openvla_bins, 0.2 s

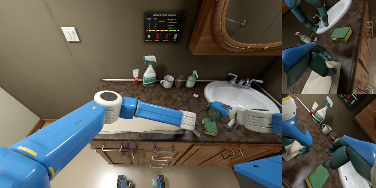R 371 116 586, -3 57 82, -16 -82 56, 32, tips 15 23 125, 21 71 125, 4 70 125. L 269 195 633, 0 70 72, -65 54 -53, 40, tips 15 -19 124, 21 -74 125, 4 -75 125. Base. Head 0 46. Camera 1453, 0 -70 -72

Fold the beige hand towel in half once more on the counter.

128 128 128 128 128 128 86 128 128 128 128 128 128 128 128 128 119 114 121 129 137 135 106 128 128 128 128 128 128 128 128 128 128 128 128 128 128
